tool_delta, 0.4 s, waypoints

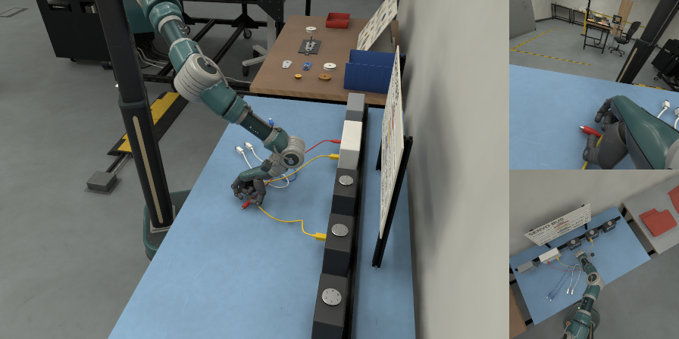R -51 835 879, -21 93 -31, -83 0 56, 14, tips 17 27 106, 17 67 108, 7 44 74, -10 41 66, -22 39 59. Base. Camera 845, -2 63 78, 100 3 0

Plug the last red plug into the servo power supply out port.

R494500515500500500501i500500500m500500500r500500500l500500500 B500500500
